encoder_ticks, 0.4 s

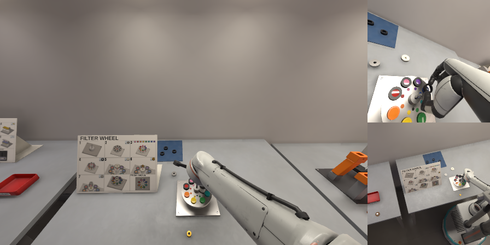R joints -19 -28 142 -55 58 59, 427 30 64, -1 0 -100, 83 -55 0, 12, tips 24 43 155, 25 89 156, 9 64 89, -14 61 80, -31 59 72. Torso joints 384. Base. Camera 31 154 629, 88 -2 -47, -3 -100 0
1828,1731,3659,1426,2706,2719,12,24,43,155,25,89,156,9,64,89,-14,61,80,-31,59,72,384,0,0,2048

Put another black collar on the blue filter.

1828,1732,3665,1424,2699,2727,0,25,47,153,26,84,155,9,64,89,-15,60,80,-30,59,72,384,0,0,2048
